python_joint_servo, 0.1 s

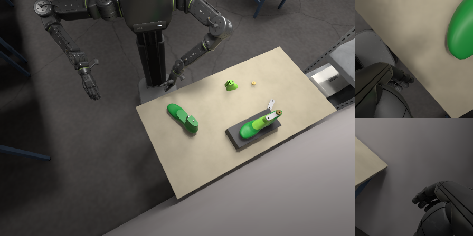R joints 90 102 -109 129 42 -24 43, 442 -365 231, 33 7 -94, 92 19 34, 73, tips 12 -4 105, 17 81 106, 3 82 105, -11 82 102, -23 82 89. L joints 100 27 -146 120 14 -16 -102, 407 19 105, 31 -90 -32, 15 -29 95, 81, tips 12 8 103, 17 -87 105, 3 -88 105, -10 -88 102, -23 -86 87. Torso joints 843. Base. Camera 1012 -57 1099, -35 11 -93, 22 98 3
right.servo_j([1.574, 1.776, -1.900, 2.247, 0.728, -0.415, 0.753])
right.gripper.move(0.073)
right.move_thumb(0.012, -0.004, 0.105)
right.move_index(0.017, 0.081, 0.106)
right.move_middle(0.003, 0.082, 0.105)
right.move_ring(-0.011, 0.082, 0.102)
right.move_little(-0.023, 0.082, 0.089)
left.servo_j([1.748, 0.466, -2.542, 2.086, 0.250, -0.287, -1.786])
left.gripper.move(0.081)
left.move_thumb(0.012, 0.008, 0.103)
left.move_index(0.017, -0.087, 0.105)
left.move_middle(0.003, -0.088, 0.105)
left.move_ring(-0.010, -0.088, 0.102)
left.move_little(-0.023, -0.086, 0.087)
torso.move(0.843)
base.move(0.000, 0.000, 0.000)

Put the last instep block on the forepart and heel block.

right.servo_j([1.575, 1.776, -1.900, 2.248, 0.728, -0.416, 0.753])
right.move_middle(0.003, 0.082, 0.106)
right.move_ring(-0.011, 0.081, 0.102)
left.servo_j([1.654, 0.581, -2.425, 2.065, 0.342, -0.284, -1.628])
left.move_middle(0.003, -0.087, 0.105)
left.move_little(-0.024, -0.087, 0.086)
